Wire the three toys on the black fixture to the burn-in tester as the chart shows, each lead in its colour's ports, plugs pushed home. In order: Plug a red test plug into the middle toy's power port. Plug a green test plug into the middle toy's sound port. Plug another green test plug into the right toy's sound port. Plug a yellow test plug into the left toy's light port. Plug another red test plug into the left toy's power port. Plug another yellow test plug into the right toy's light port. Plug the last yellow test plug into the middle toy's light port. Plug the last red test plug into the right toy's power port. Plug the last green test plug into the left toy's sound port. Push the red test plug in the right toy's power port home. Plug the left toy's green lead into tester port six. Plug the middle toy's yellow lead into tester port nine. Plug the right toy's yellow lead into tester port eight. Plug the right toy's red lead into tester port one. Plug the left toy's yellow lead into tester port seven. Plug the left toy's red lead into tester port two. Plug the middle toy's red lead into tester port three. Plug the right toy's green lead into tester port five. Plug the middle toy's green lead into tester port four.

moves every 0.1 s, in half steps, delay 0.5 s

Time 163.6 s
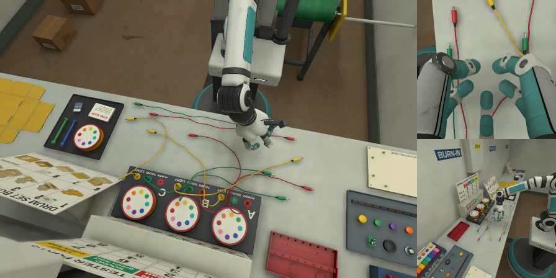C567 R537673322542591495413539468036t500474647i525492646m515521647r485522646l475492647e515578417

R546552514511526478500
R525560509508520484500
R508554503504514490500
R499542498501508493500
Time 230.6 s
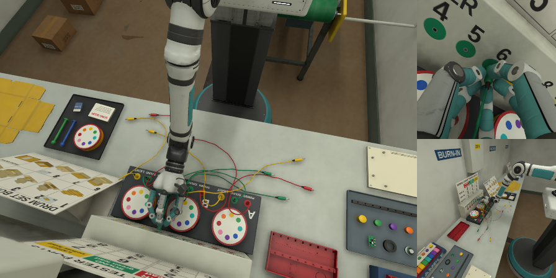C567 R455674255477528407410529531015t500485647i516495647m510514647r491512647l486495647e483568355

R495500487t500529479i462512468m477468468r524467466l538512461
R494500485t500530477i461513464m476467464r525466462l540512458
R492500481
R491500478l540511460
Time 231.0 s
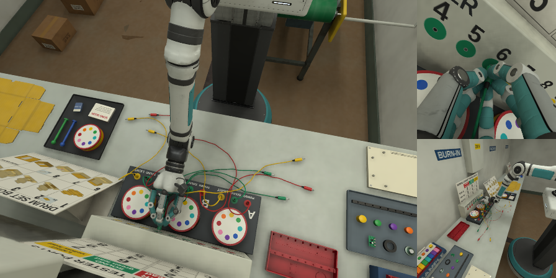C567 R455674256477528407410529531009t500488648i515495647m508511648r493510648l490497650e483568355

R491500478
hold
R494498485
hold
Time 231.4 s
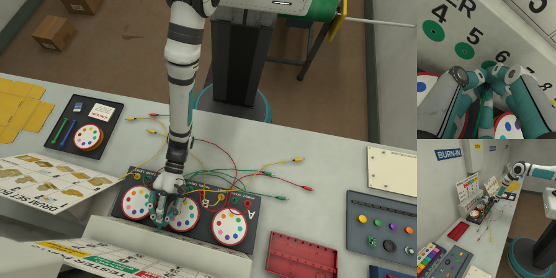C567 R455674255477528407410529531005t500490646i512496646m507510646r494508647l491499648e483568355

hold
Rt500526480i466511470m479470469r523470467l536510466
R495500487t500510491i482506486m489485486r512485485l517504484
Rt500491499i504498498m503504498r497505497l493496497
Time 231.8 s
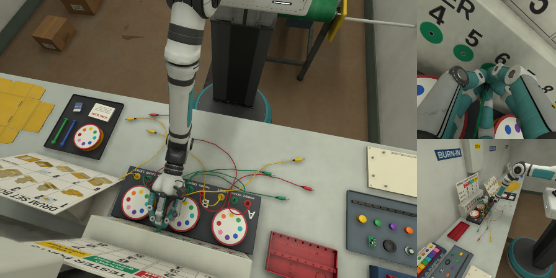C567 R455674254477529407410529531005t500490646i512496646m507510646r494508647l491499648e483568355

R496502491t500484501i513496501m509511501r491513500l485494499
R498502494t500483502i515496502m510513502r491515501l483493500
R499504503t500489502i513496502m509511502r492513502
R499502509t500497500i505498501m503504501r497505501l494498501
R501502513t500501500i501500500l499500500
R501498513i499500500m499499500r501499500l501501500
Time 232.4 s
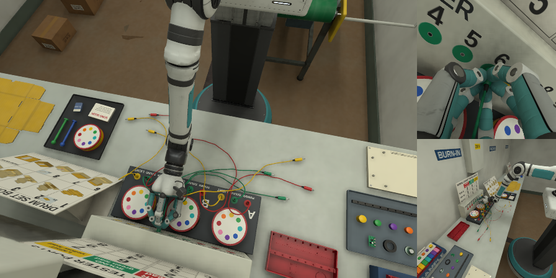C567 R454674253477528407410529531010t500486644i513495644m507511644r492509645l488497646e483568355

R501492513
R499484509
R498480505
R496474502
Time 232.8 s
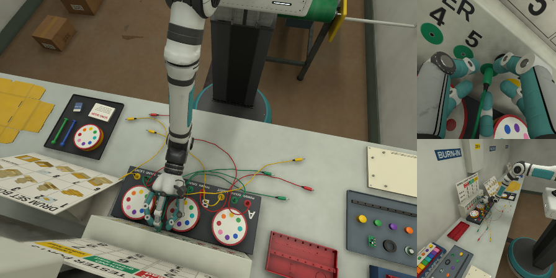C567 R455673254477528407410529531039t500473647i526491647m516522647r484522647l474491646e483567355

R498472501
R500468504
R503468512502498499500
R512464523503490501500
